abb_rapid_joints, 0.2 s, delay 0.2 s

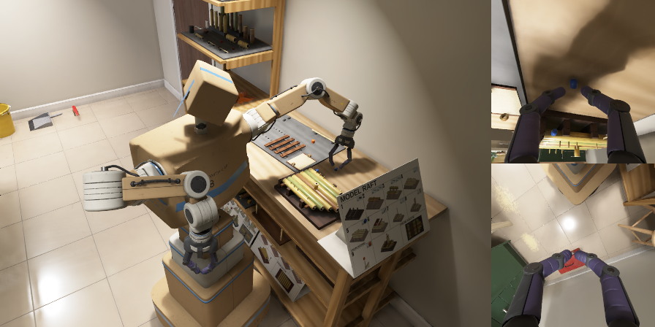R joints 144 35 -121 122 -75 36 125, 322 -279 172, -3 -7 -100, 71 70 -7, 3, tips 0 -10 146, 0 10 146. L joints -31 118 -24 68 -27 63 -72, 273 625 33, 5 -37 -93, 99 14 0, 24, tips 0 20 146, 0 -20 147. Torso joints 406. Base. Camera 816 -631 1010, -54 59 -60, 74 68 1
T_ROB_R: MoveAbsJ [144.2,35.4,-120.9,122.3,-74.6,36.1,124.7], vmax, fine, tool0;
T_ROB_R: g_MoveTo 3.2;
T_ROB_R: Set_thumb [0.0,-10.0,145.6];
T_ROB_R: Set_index [0.0,9.8,146.4];
T_ROB_L: MoveAbsJ [-31.4,117.8,-23.8,68.0,-27.2,62.5,-72.1], vmax, fine, tool0;
T_ROB_L: g_MoveTo 23.9;
T_ROB_L: Set_thumb [0.0,20.5,146.4];
T_ROB_L: Set_index [0.0,-20.0,146.7];
Set_torso [406.0];
Set_base [0.0,0.0,0.0];

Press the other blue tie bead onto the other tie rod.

T_ROB_R: MoveAbsJ [144.1,35.3,-120.9,122.2,-74.6,36.1,124.8], vmax, fine, tool0;
T_ROB_R: g_MoveTo 2.9;
T_ROB_R: Set_index [0.0,9.7,146.2];
T_ROB_L: MoveAbsJ [-35.2,116.1,-21.3,67.2,-25.3,60.8,-71.4], vmax, fine, tool0;
T_ROB_L: g_MoveTo 24.3;
T_ROB_L: Set_thumb [0.0,20.4,146.4];
T_ROB_L: Set_index [0.0,-20.5,146.8];
Set_base [0.2,-0.1,0.0];
